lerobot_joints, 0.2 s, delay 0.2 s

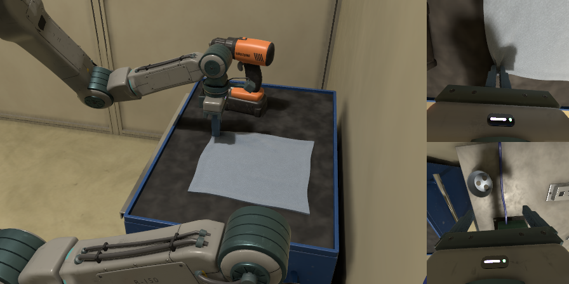R joints 48 0 68 0 -116 0, 725 -239 204, 0 0 -100, 0 -100 0, 110. L joints 17 26 96 27 -112 4, 542 416 100, 1 0 -100, 1 -100 0, 7. Torso joints 915. Camera 748 -546 770, -18 79 -59, 98 22 0
{"right_j1.pos": 48.1, "right_j2.pos": 0.0, "right_j3.pos": 67.7, "right_j4.pos": -0.1, "right_j5.pos": -115.7, "right_j6.pos": 0.0, "right_grip.pos": 100, "left_j1.pos": 17.0, "left_j2.pos": 26.5, "left_j3.pos": 95.9, "left_j4.pos": 27.4, "left_j5.pos": -111.7, "left_j6.pos": 3.7, "left_grip.pos": 6, "t1.pos": 914.9}

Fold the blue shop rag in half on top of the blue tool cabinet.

{"right_j1.pos": 48.1, "right_j2.pos": 0.0, "right_j3.pos": 67.8, "right_j4.pos": 0.0, "right_j5.pos": -115.7, "right_j6.pos": 0.0, "right_grip.pos": 100, "left_j1.pos": 16.6, "left_j2.pos": 27.0, "left_j3.pos": 107.8, "left_j4.pos": 34.5, "left_j5.pos": -112.6, "left_j6.pos": 10.6, "left_grip.pos": 5, "t1.pos": 914.9}
